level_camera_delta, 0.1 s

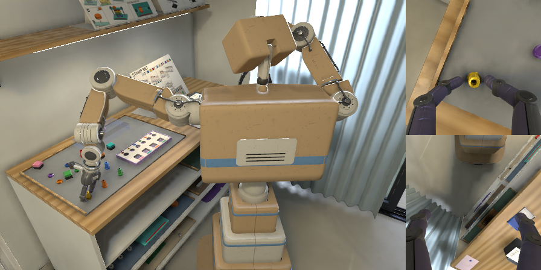R 238 520 1259, 0 100 0, -100 0 -2, 126, tips 0 -74 146, 0 74 147. L -469 787 813, -32 95 5, 14 0 99, 32, tips 0 25 146, 0 -24 146. Base. Camera 1600, -1 54 84, 100 2 0

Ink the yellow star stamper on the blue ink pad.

R500500500 L500500500500500500492t500496500i500504500 B500500500
